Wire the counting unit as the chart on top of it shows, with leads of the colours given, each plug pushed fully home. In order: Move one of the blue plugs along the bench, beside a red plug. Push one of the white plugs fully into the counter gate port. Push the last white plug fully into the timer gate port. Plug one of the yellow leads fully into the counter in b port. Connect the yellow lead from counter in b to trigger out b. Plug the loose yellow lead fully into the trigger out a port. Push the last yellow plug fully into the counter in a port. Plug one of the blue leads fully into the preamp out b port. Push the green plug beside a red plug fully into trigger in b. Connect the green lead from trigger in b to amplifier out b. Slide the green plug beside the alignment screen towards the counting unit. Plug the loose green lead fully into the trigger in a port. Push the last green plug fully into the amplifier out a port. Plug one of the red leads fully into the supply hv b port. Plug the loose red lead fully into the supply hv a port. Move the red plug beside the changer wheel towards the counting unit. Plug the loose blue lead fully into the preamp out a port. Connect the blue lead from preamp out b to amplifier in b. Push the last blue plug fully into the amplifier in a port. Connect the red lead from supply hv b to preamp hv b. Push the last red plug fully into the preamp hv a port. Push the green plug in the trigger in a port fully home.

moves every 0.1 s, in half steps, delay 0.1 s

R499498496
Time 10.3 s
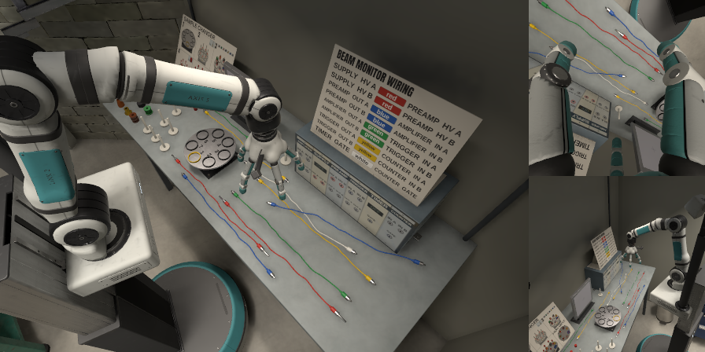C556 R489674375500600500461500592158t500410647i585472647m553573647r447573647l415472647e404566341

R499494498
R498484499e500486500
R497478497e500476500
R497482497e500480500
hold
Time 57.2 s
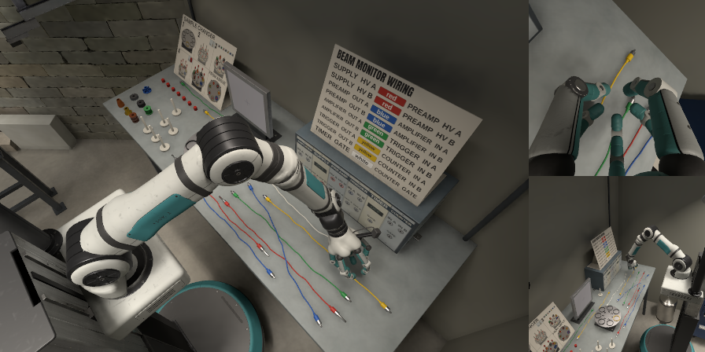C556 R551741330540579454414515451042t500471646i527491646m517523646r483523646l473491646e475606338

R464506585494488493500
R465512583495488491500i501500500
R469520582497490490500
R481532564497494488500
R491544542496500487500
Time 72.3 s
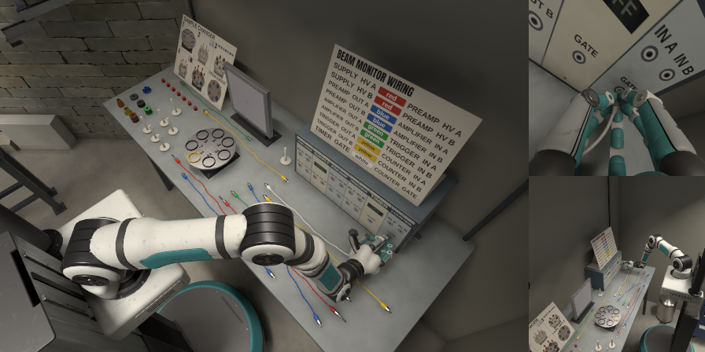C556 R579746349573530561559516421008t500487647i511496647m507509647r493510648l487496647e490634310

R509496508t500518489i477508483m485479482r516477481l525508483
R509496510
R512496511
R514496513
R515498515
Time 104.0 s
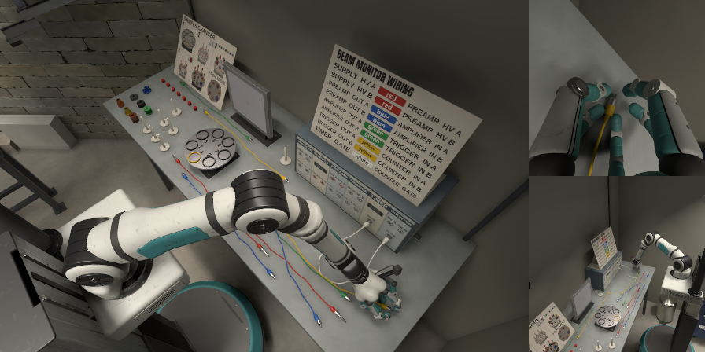C556 R574756303560569460429522433042t500471647i527491646m516523646r481524645l471493646e487624321

Rr497504502
R496500499l495498502
R496488499l496498502
R494472500r498503502
R482452501501502498500r501499501l501500501
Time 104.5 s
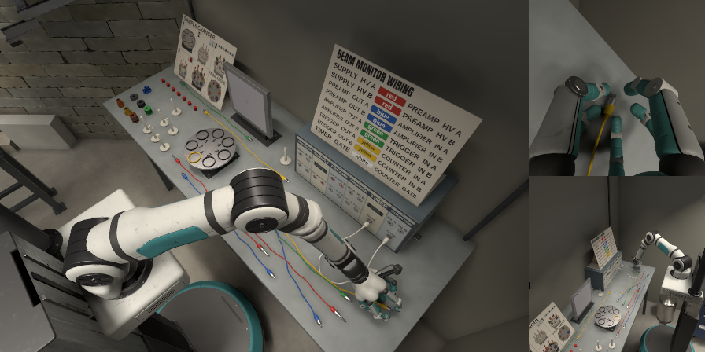C556 R574753303560569460429522433046t500471647i528491646m517524647r479527647l467490647e486621321

R464438504r504497500l505500500
R449442517r504496499
R441456534
R437478547498498501500
R438498551499496502500
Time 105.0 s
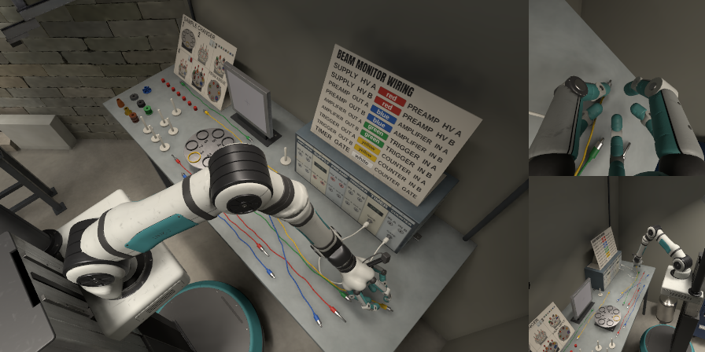C556 R562741308561569460429524433043t500471647i528491646m517524647r482524647l471490647e480608324

R455522540
R477538521500502500500
R491532507
hold
hold
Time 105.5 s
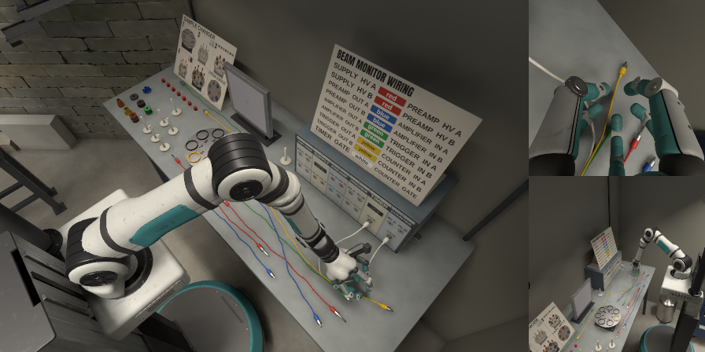C556 R555748316560569460429523433043t500471647i528491646m517524647r482524647l471490647e479610331

R498498499
R499498498
R514502490500498500500
R529504479500496500500
R536506473500496500500
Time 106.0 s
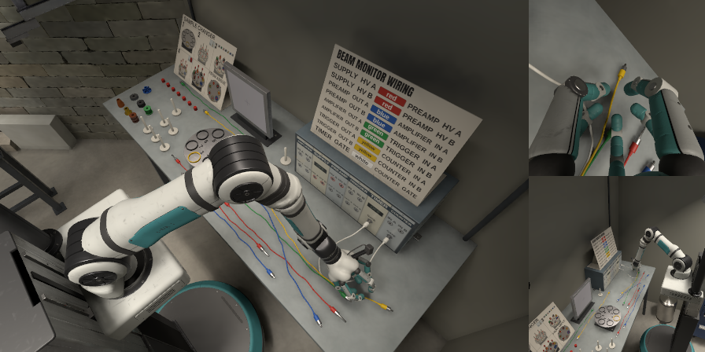C556 R558748314561569461430523432043t500471647i528491646m517524647r482524647l472490647e481611329

R537506471500496500500
R539506470500494500500
R539508470500494500500
R540508472500496500500
R538506473500496500500
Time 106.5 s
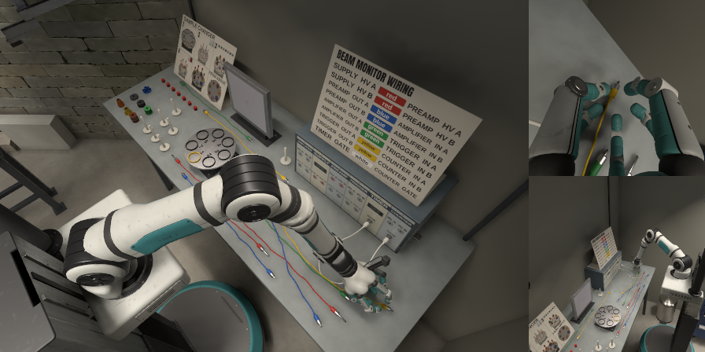C556 R568750307562569463433522429043t500471647i528491646m517524647r482524647l472490647e484615323

R527512480
R517516487
R509518495
R503516497
R498512499
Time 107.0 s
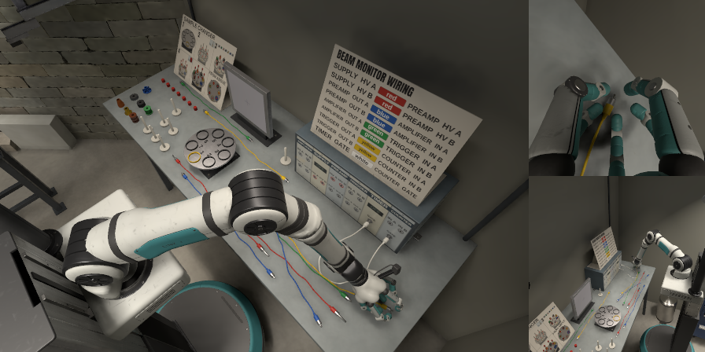C556 R574755303562569464434522428043t500471647i528491646m517524647r482524647l472490647e486621320

R496506501t500501500i499500500m499499500r501499500l502501500
R496504501500498500500t500505500i496501500m497496500r503496500l505502500
R498506501t500508500i492502500m495493500r504493500l508503500
R499506498t500510500i490503500m494491500r505491500l509504500
R499504498t500505500i490503500m497496500r502496500l505502500
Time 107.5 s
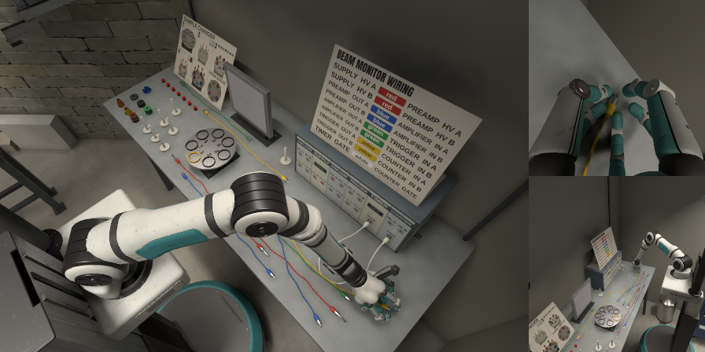C556 R574757303563569464435522428031t500477647i524492647m514520647r487519646l479492647e487623319

R499502498t500505500i495502500m497495500r502496500l499501500
Rt500501500i498501499m498498499r500497499l502503499
Rt500505498i495502497m496494497r503493497l507505497
Rm496495497
R498498501t500504498i495502497m496495497r503492496l508505496
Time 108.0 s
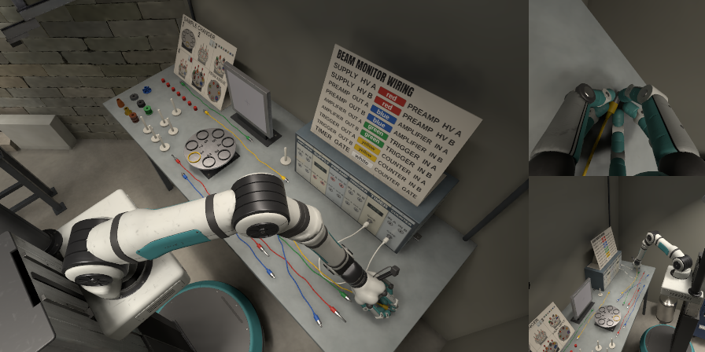C556 R574758303562570464435522428018t500483646i515495645m509513645r491517646l483492646e487624319

R498488501t500506497i492502496m495493496r505488494l510506494
R498476501t500506497i492502496m495493496r505488494l511507494
R498468501i493502496m496494496r504488494l510508494
R496464499t500505497i493503496m496494496r504487493l511508493
R498456499t500505497
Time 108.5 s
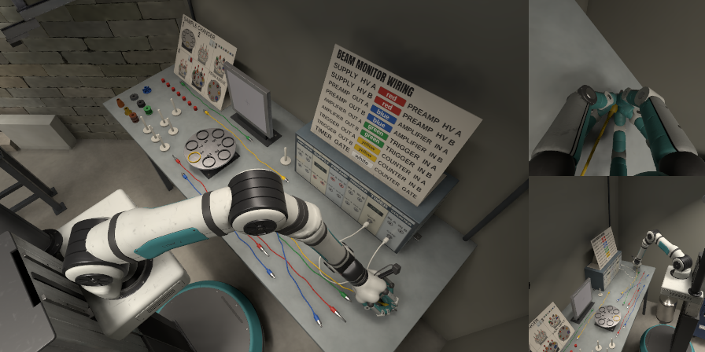C556 R574753303563569464435522428009t500488644i510496643m505508642r495515645l488492645e486621319

R498450499
R499452502499488498500t500504498i495502497m497496497r503488494l509508494
R498458507498474499500t500500501i501500501m501501501r499493498l503506498
R496462514496468499500
R496464524496466499500t500501500i499501500m500499500r500492497l505506497
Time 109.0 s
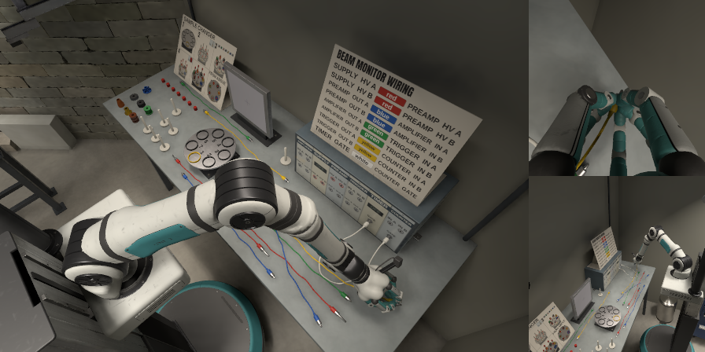C556 R574740305568568473447521418010t500487645i511496644m506508643r495516646l487492645e481609317

R497466532496464499500t500503498i496502498m498497498r502490496l507507496
R495468535496464499500t500504498i495502497m497496497r502488495l508507495
R494470537496464501500t500505497i494503496m497495497r503487494l509507494
R495470539496466501500i493503496m496494497r504487494l510508494
R494472545496466501500t500506497i493503496m496494496r504486493l511508493
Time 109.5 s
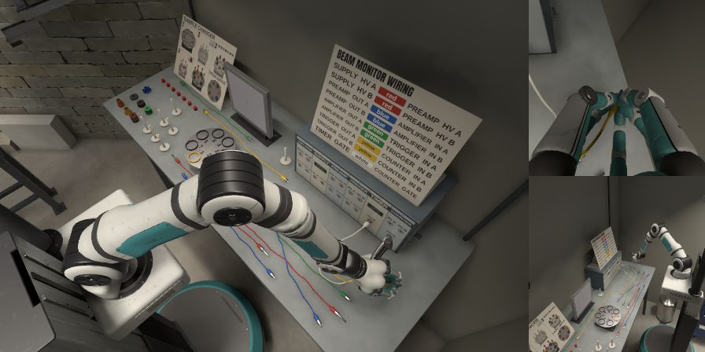C556 R574733314573568492474517405009t500488644i510496643m505508643r495515645l488492645e478602315

R496474551496464501500i492503496m496494496l512509493
R498476551494464500500t500506497i492503495m496494495r504485492
R500478550494466500500t500503499i496502498m498497498r502489495l508507496
R499482548492466500500t500501500i499501500m500499500r500492497l504506497
R503482547491466498500
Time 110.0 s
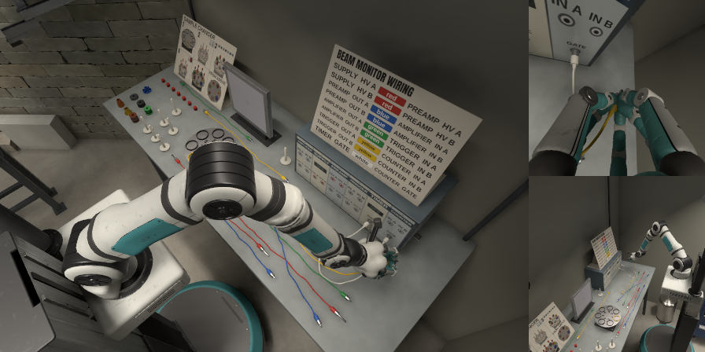C556 R574727330571569514509510401009t500488645i510496644m505507643r495515646l488492646e475597316

R507486546489466499500t500503499i497502499m499498499r501490496l507507496
R509490545489466499500t500504498i495502497m498496498r502488495l508507495
R514494542487466499500t500505497i494503496m497495497r503487494l510508494
R517500539485468498500t500506496i493503495m496494496r504486493l511508493
R516502529487474498500t500506497i492503495m496494496r505485493l512508493
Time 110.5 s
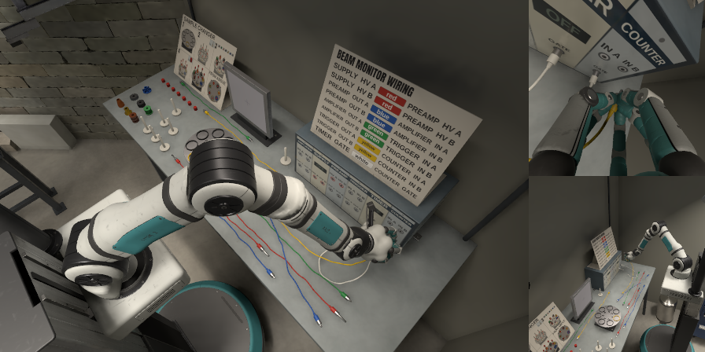C556 R577725341566570526537500407008t500489645i510496644m505507643r495515646l488492646e475598318

R512502520491482498500t500507497i491503495m495493495r505484492l513509492
R507500509496490499500t500505498i494503497m497495497r503487494l510508494
Rt500503498i496502498m499497498r502489495l508507495
Rt500501499i498501499m500499500r501491496l506506497
Rt500503498i496502497m499497498r502489495l508507495
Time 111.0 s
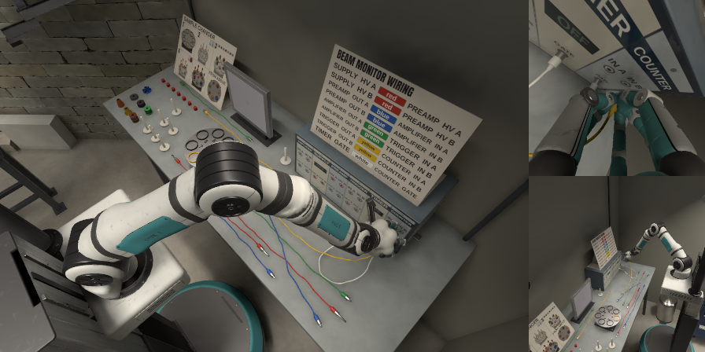C556 R579726345564571529547494412008t500489645i510496644m505507643r495515647l488492646e477601319

Rt500505498i495502497m498496498r503488495l509507495
Rt500506497i493503496m497495497r504486493l511508493
Ri492503495m496494496
Rt500507496i491504495m495493495r505485491l513509492
Rt500508496i490504494m495492495r506484491l514509491
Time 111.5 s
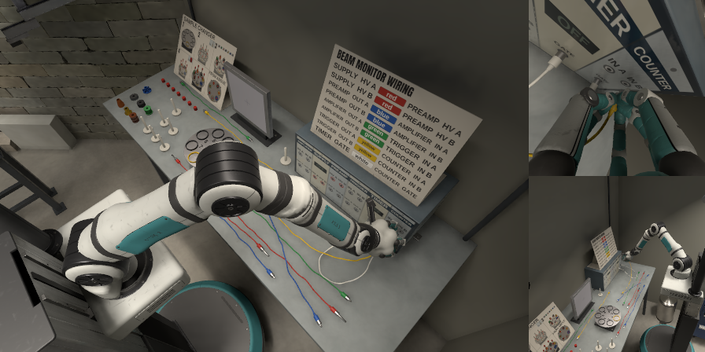C556 R579726345564571529547494412007t500489645i509496644m504507643r495515647l488492646e477601319

Rm495493495r505484491l513509491
Rt500503498i496502498m499498498r502489495l507507495
Rt500502499i497501499m499499499r501490496l506506496
hold
Rt500504498i495502497m498497498r502488495l508507495
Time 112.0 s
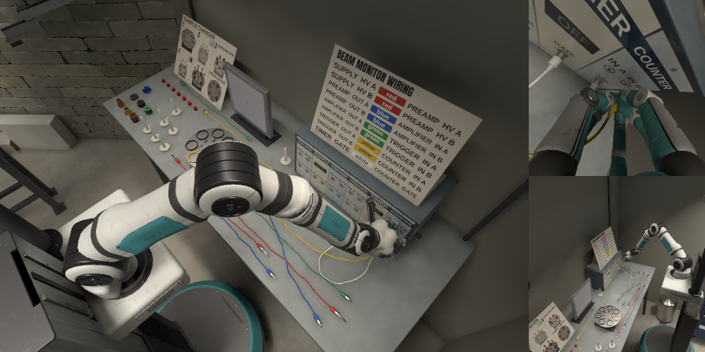C556 R579726345564571529547494412008t500489645i510496645m505507643r495515647l488492647e477601319

Rt500505497i494503496m497496498r503487494l510508494
Rt500506497i493503496m497495497r504486493l511508494
Rt500506496i492503495m496494496r505485492l512508492
Rt500507496i491504494m496493495r505484491l513509492
Rt500508496i489504494m495492495r506483491l514509491
Rt500506497i492503495m497494496r504485492l511508493
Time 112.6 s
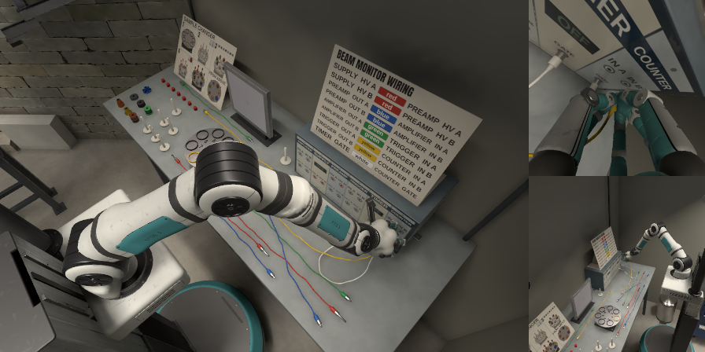C556 R579726345564571529547494412007t500489645i509496644m504507643r495515647l489492646e477601319

Rt500502499i497502498m499498499r501490495l507507496
hold
Rt500503498i496502498r502489495l508507495
Rt500505498i494502497m498496498r503487494l509507494
Rt500505497i493503496m497495497l511508493
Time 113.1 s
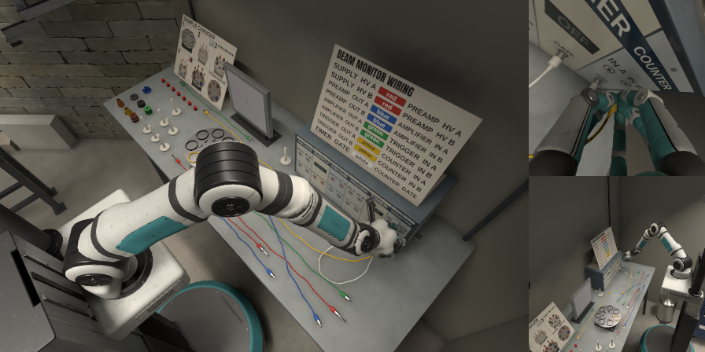C556 R579726345564571529547494412008t500489645i510496645m504507644r495515647l488492647e477601319

Rt500506497i492503495m497494496r504485493l512508493
Rt500507496i491504494m496493495r505484492l513508492
Ri490504494
Rt500503498i496502498m499498499r502489495l507507495
hold
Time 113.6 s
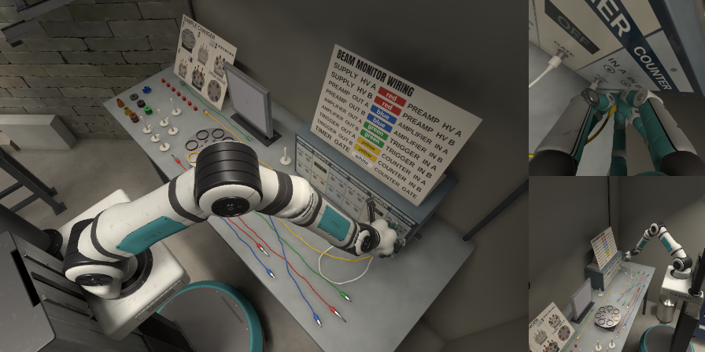C556 R579726345564571529547494412006t500490645i510496644m504506643r495515647l489492647e477601319

hold
Rt500504498i494502497m498497498r503488494l509507494
Rt500505497i493503496m497496497r503487493l510508494
Rt500506497i492503495m497495496r504486493l511508493
Rt500507496i491504494m496494496r505485492l513508492
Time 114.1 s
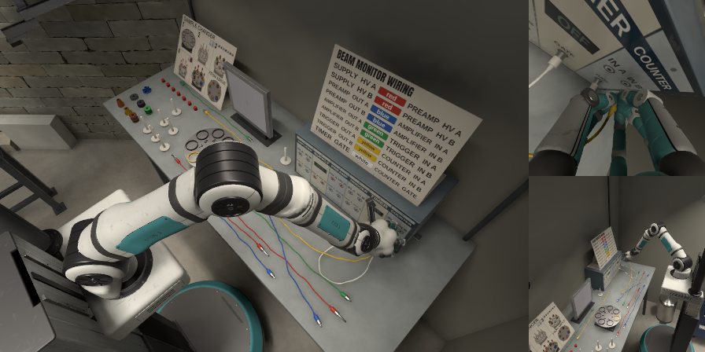C556 R579726345564571529547494412007t500489645i510496645m504506644r495515647l488492647e477601319

Rt500507496i490504494m496493495r506484491l514509491
Rt500504498i494503496m498496498r503487494l510508494
Rt500503499i496502498m499498499r502489495l507507496
hold
Rt500504498i495502497m499497498r502488494l509507494
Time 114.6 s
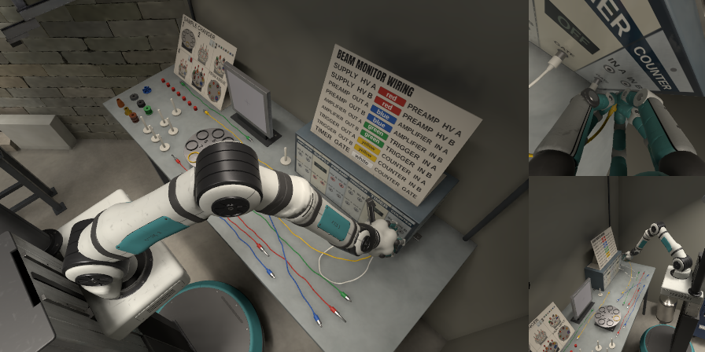C556 R579726345564571529547494412007t500489646i510496645m504507644r495515647l488492647e477601319

Rt500505497i493503496m497496497r503487493l511508493
Rt500506497i491503495m497495497r504486493l512508493
Rt500507496i490504494m496494496r505485492l513508492
Rt500507496i490504494m496493495r506484491l514509491
Rt500503498i495502497m499498499r502489495l508507495
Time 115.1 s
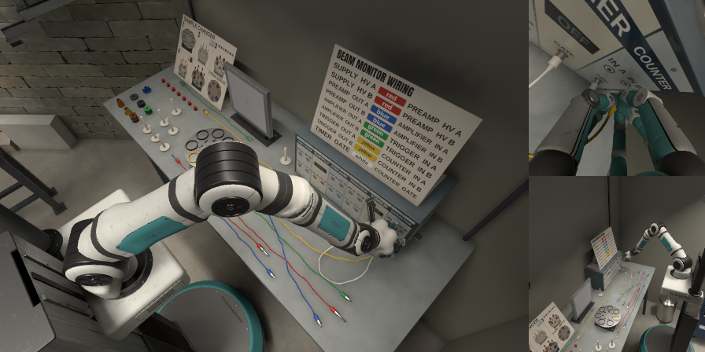C556 R579726345564571529547494412006t500490645i510497645m504506644r495515647l489492647e477601319

hold
hold
Rt500504498i494502497m498497498r503488495l509507495
Rt500505497i493503496m498496497r503487493l510507493
Rt500506497i492503495m497495497r504486493l511508493
Ri491503495m496494496r505485492l513508492
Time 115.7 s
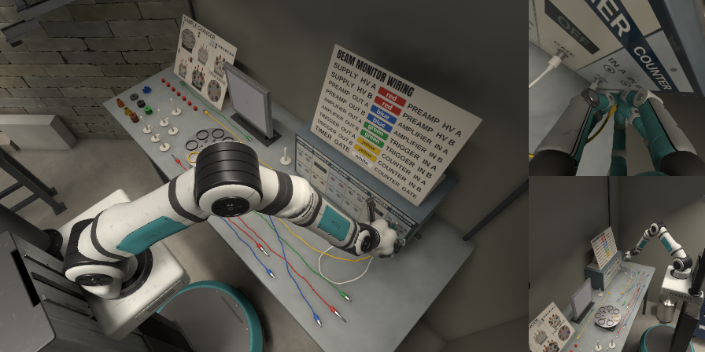C556 R579726345564571529547494412007t500490645i510496645m504506644r495515647l488492647e477601319

Rt500505497i492503495m497495497r504486493l511508493
Rt500503498i495502497m499498499r502489495l508507495
hold
hold
R498498501499498498500t500504498i494502496m498497498r503488494l509507494
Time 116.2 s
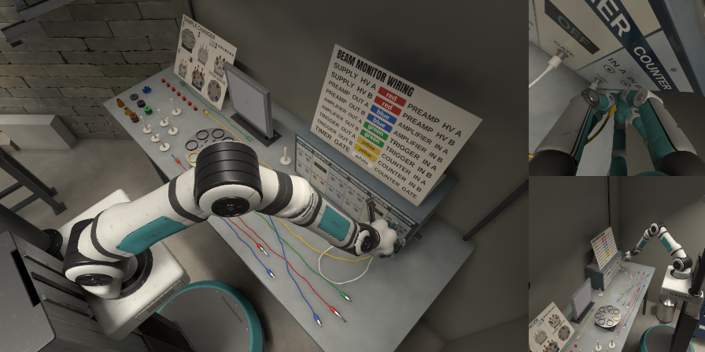C556 R579726345564571529547494412007t500490645i510496645m504506644r495515647l488492647e477601319

R503496503503498495500t500505498i493503496m498496498r504486494l510508494
R506496507507498494500t500506497i491503495m497495497r504485493l512508493
R506496507505498495500i490504495m496494496r505484492l513508492
R505496505t500507496i489504494m495493495r506483491l514509491
R504496505i490504494m496494495r505484491
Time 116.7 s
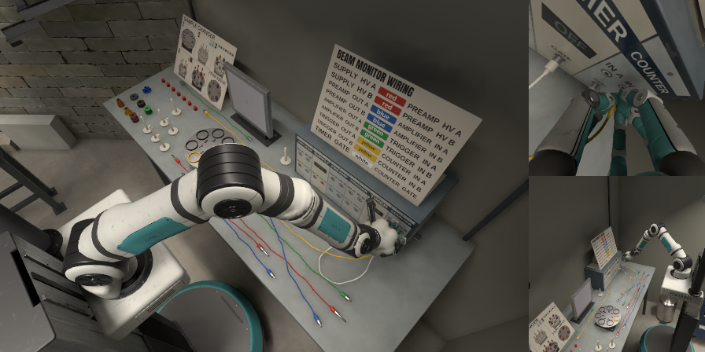C556 R581726346566568532548495413006t500490645i510496645m504506644r495515647l488492647e478602318

R504496505t500503498i495502497m499498499r502489495l508507495
R504494505
R506494507
Rt500504498i493502496m498497498r503487494l510507494
Rt500505497i492503495m498495497r504486493l511507493
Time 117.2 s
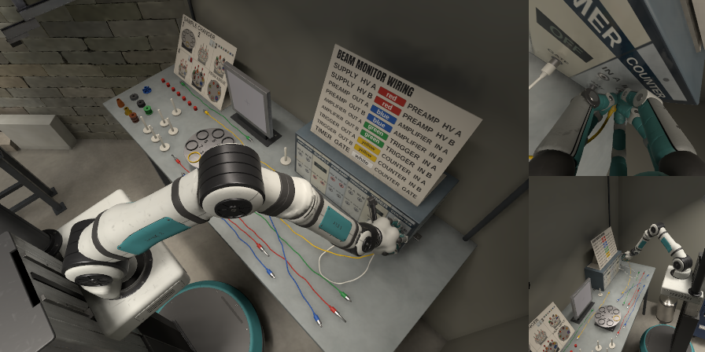C556 R582725347566568532548494413006t500490645i510496645m504506644r495515648l488493647e478602319

Rt500506497i491503495m497494496r505485492l512508492
Rt500507496i490504494m496494496r506484491l514508492
Rt500507496i489504493m496493495r506483490l514508491
Rt500508495i488504492m495492494r507482489l516509490
hold
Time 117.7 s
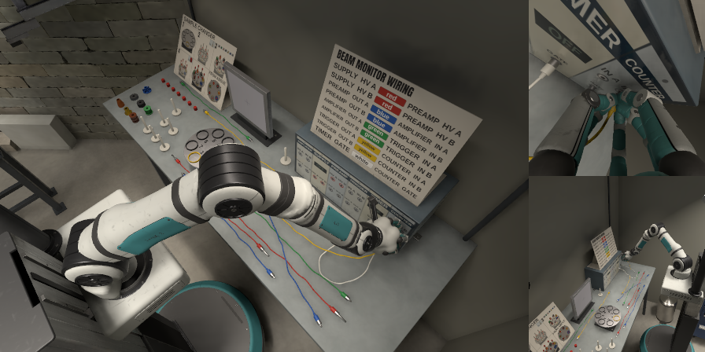C556 R582725347566568532548494413005t500491645i510497645m503506644r495515647l488492647e478603319

Rt500505497i491503495m497495496r505485492l512508492
Rt500502499i495502497m500498499r503489495l508507495
hold
Rl509507495
Rt500504498i493502496m499497498r504487494l510507494
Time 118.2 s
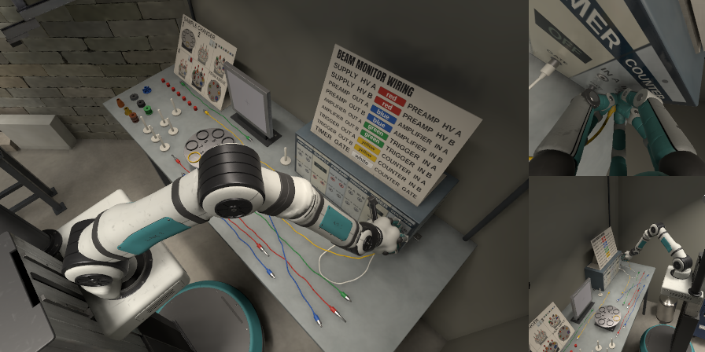C556 R582725347566568532548494413006t500490645i510496645m503506643r495515648l488492647e478603319

Rt500505497i492503495m498496497r505486492l512508493
R501498502505498495500t500504498i493502496m499497498r505488493l510507494
R498500499513494486500t500496500i501500499m504504501r499495496l502504497
R496502495519490480500t500487501i511497501m510512503r493504499l491501499
R496502493523490477500t500484501i514496501m512515503r491507499l487499499
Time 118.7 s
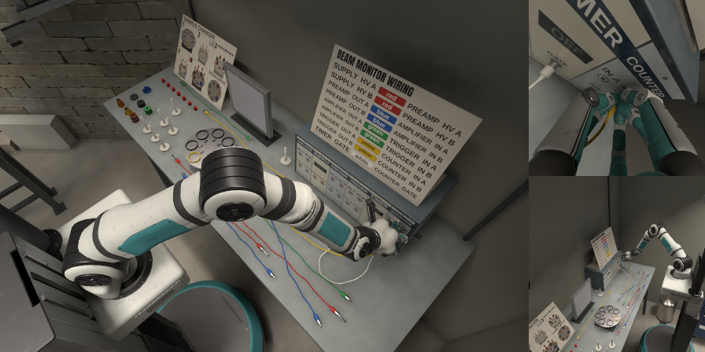C556 R582725347569562538551496414008t500488645i512496645m504507643r494516647l487492647e478603318

R494500493522490475500m510513503r490507500l487500500
R492500494522492475500r491505500l489500500
R494502493522492475500r495502501l495500501
R496508493521490477500r499500500l499500500
R498512494517490480500r501499500l502500500
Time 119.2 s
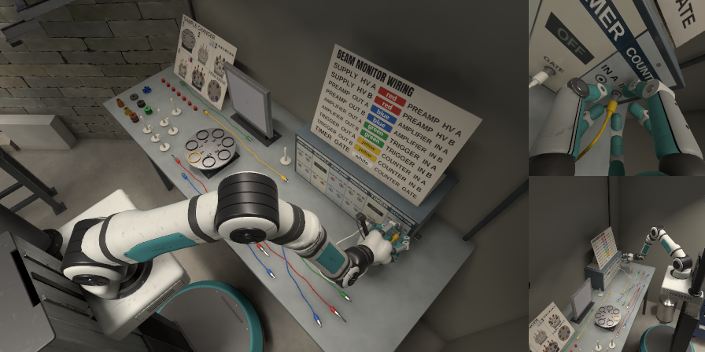C556 R581725346576536554558501418038t500474646i524492646m515521646r483522646l473492646e483612312

R500514492
R498512494
R498504499r501500500
hold
Rt500501500i499500500m499499500r501500500
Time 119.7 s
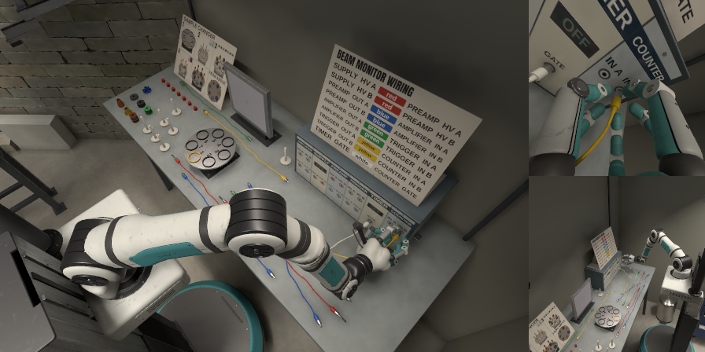C556 R582728345576528558560502420037t500474646i525492646m516521647r484521646l475492646e487620309

Rt500504500i496501500m497496500r503497500l504501500
hold
Rt500504500i496501500m497496500r502496500l504501500
Rt500504500i496501500m497496500r502496500l504501500
Rt500504500i496501500m497496500r502496500l504501500
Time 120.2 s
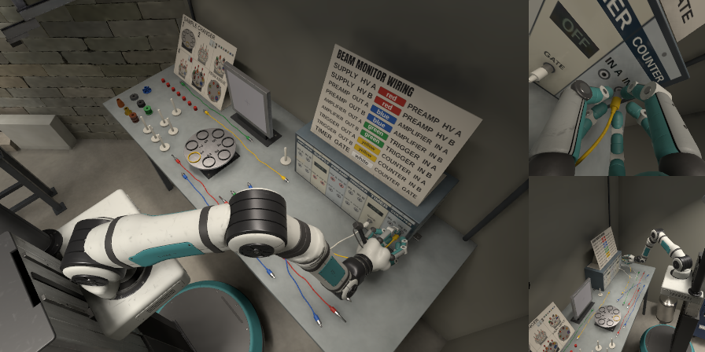C556 R582728345576528558560502420028t500478646i521493646m513517647r487518646l479493646e487620309

Rt500504500i496501500m497496500r503496500l504501500
Rt500504500i495502500m497496500r503496500l504501500
Rt500504500m497496500r503496500l504501500
Rt500504500i495502500m497495500r503496500l504501500
Rt500504500i495502500m497495500r503496500l501500500
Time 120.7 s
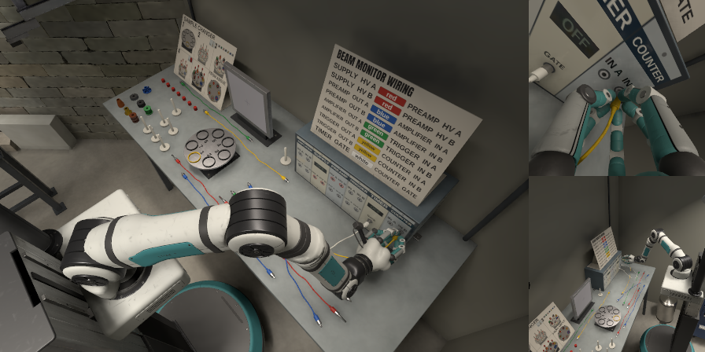C556 R582728345576528558560502420016t500484646i515495647m509512647r490513647l483494647e487620309

Rt500504501i495501500m496495500r501500500l499500500
Rt500499500i495502500m499499499
Rt500501499i498501499m498497498r502497499l502501499
Rt500508496i489504494m493490493r508489494l512504495
Rt500515493i482506488m488483488r513482488l520507489
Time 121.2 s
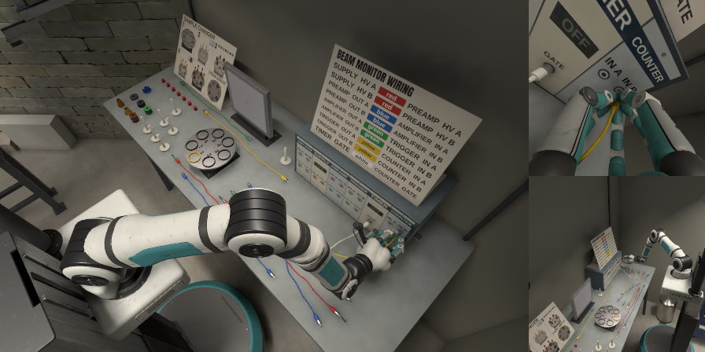C556 R582728345576528558560502420012t500486647i511496647m506510647r491512647l483494647e487620309

Rt500516491i479507485m486480485r514480485l522508486
Rt500513492i483506488m489484488r511484488l518506489
R500496500495498505500
R502494499490496509500m489484488
R505494503494498508500t500513492i482506488m488483487r512483487l519507488
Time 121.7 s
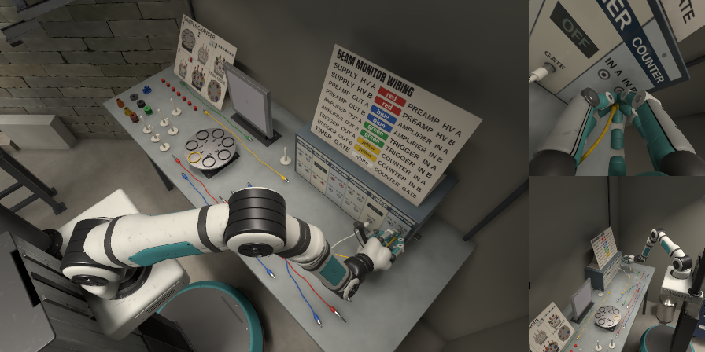C556 R582728345575531558561502421008t500488646i510497646m506508647r492511647l485495647e486619309

R507496509t500515491i480507486m487481485r513481485l521507486
R510496512498500501500t500517490i478507484m486479483r515479484l523508485
R512498513i477508483m485479482r515479483l524508484
R512498513
R512498513
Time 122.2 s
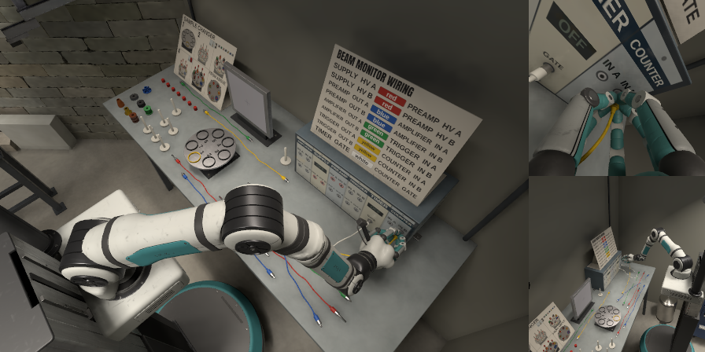C556 R583727346574535558561501421007t500488646i509497646m505508647r493511647l485495647e486618310

hold
R512498511
hold
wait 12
R507498509
R504500505t500513492i483506487m489483486r512483486l520507487
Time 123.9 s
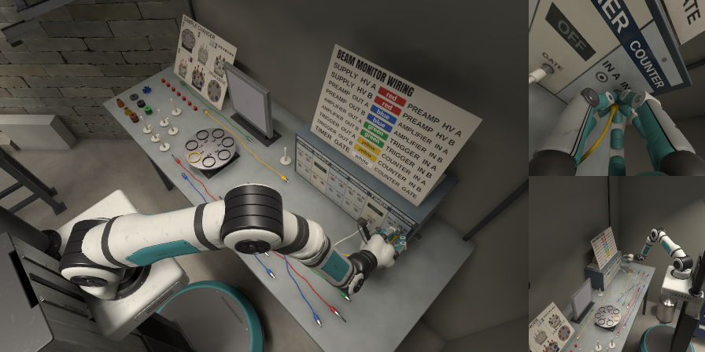C556 R583727346574535558561501421007t500488646i509497646m505508647r492511647l485495647e486618310

R503500503t500500497i498501495m499497495r503496494l506503495
R501498502t500489500i512496500m508510499r494508499l493498499
R498498501t500486500i516495501m510513500r492511500l490497500
R493498496t500485501i517495502m511515501r491512501l488497501
R487498491t500493501i510497502m507509502r495507502l492498502
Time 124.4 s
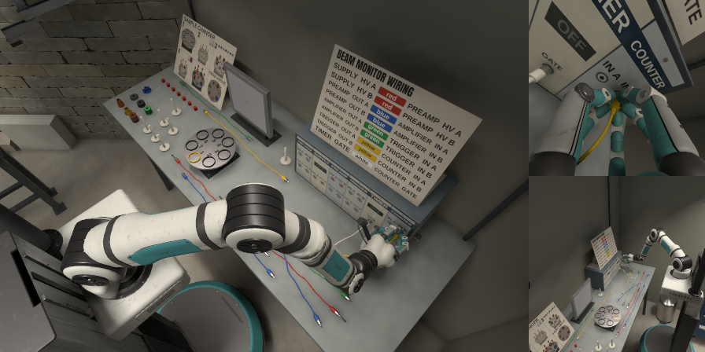C556 R584728347574535558562501421021t500480646i517494645m510514645r489515645l481493645e486618310

R487496489t500499501i503499501m502503501r499502501l498500501
R484488488495500505500t500498500i502499500m502502500r498502500l497499500
R481478485489500512500t500498500m501501500
R480462483484500517500t500498500l498499500
R480452483481498522500
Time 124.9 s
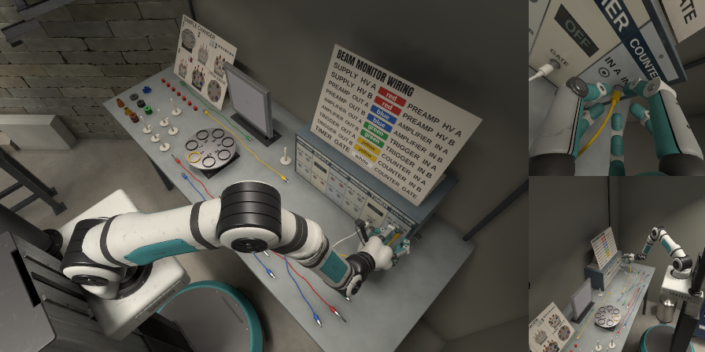C556 R580726343572540557561501421041t500471646i527491646m517523646r483523646l473491647e484612308

R480442483478498525500
R477442484476498526500t500502500i499501500m499499500r501499500l502501500
R462456490478488517500t500505500i496502500m497496500r503497500l505502500
R443474498483474507500t500508500i492503500m495493500r505494500l508503500
R427496515489466505500t500510500i490503500m494491500r506492500l511504500
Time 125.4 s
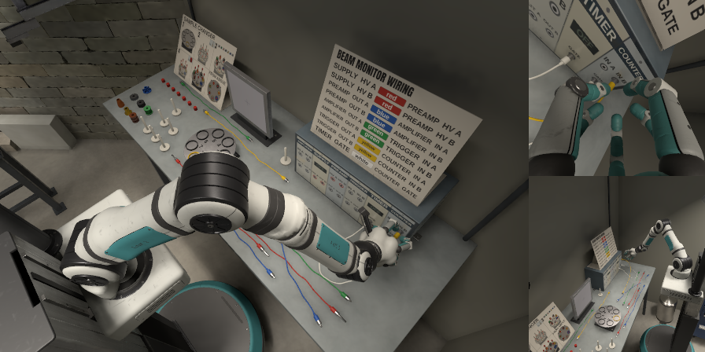C556 R571713339558564550567497426038t500474647i526492646m516522646r484522646l474492647e471592308

R419512529492466509500t500511500i489504500m493491500r507491500l512504499
R415522539491466511500t500505500i495501500m497496500r506491500l506502499
R415526545493466510500t500506500i495502500m497496500r503496500l506502499
R416528549493466510500t500501499i498500499m499499499r500499499l501500499
R417532551493466512500t500508496i490503495m493491495r505493495l510503495
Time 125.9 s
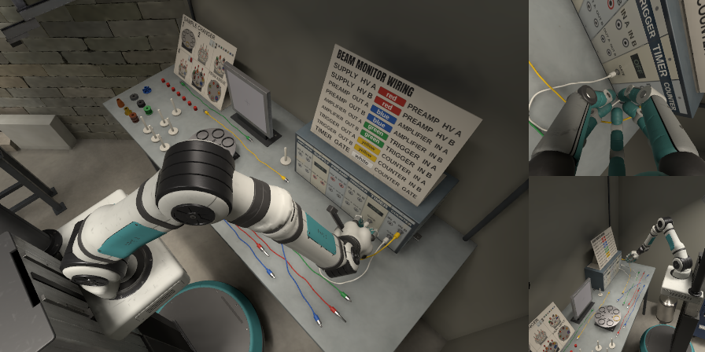C556 R549718349536573559587498450015t500485647i515495647m509513647r491512647l486495646e468589311

R419534550495466512500t500501500i498500500m499499500r501499500l501500500
R423536549495466512500t500504499i495502498m497496498r503496498l505502498
R425538551495466512500t500510494i486505491m491488491r509488491l514505491
R427540550493466510500t500519487i474509481m485478481r516479481l525508481
R429542549495466510500t500499501i501500501m501501501r499501501l498499501
